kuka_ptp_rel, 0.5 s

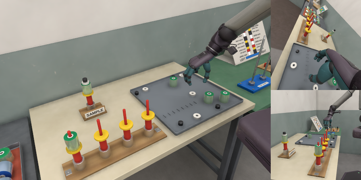R joints -12 15 1 117 51 47 -107, 399 192 164, 0 0 -100, 11 99 0, 55, tips 15 12 124, 24 81 125, 6 82 126, -10 40 66, -21 39 60. Torso joints 630. Base. Camera -308 597 628, 83 -14 -53, -21 -97 -7

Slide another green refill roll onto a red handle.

PTP_REL {A1 8.82, A2 9.94, A3 -1.99, A4 -2.27, A5 1.47, A6 1.51, A7 -14.39}
GRIP(54.8)
